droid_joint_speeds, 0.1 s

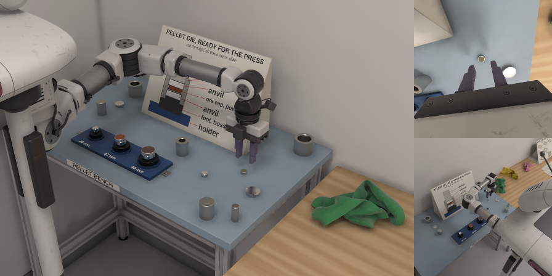R joints -13 96 92 94 85 88 99, 691 -300 63, 1 1 -100, 0 -100 -1, 35. Torso joints 631. Base. Camera -449 -1058 992, 66 52 -54, 62 -79 0

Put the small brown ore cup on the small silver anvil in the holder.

[0.00, -0.10, 0.12, 0.00, 0.11, -0.11, 0.00, 0.68, 0.001, 0.000, 0.000, 0.00]
